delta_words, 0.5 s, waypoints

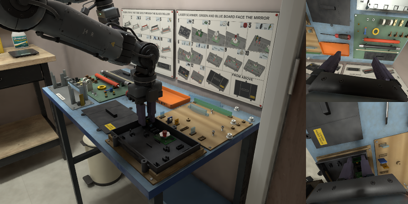R -33 351 642, -1 100 0, 82 1 58, 26. L -164 150 956, 16 98 10, -53 0 85, 94. Base. Camera 385, -1 41 91, 100 3 0

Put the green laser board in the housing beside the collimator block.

R down 6 tipaway 0 open 15 L up 1 B500499500
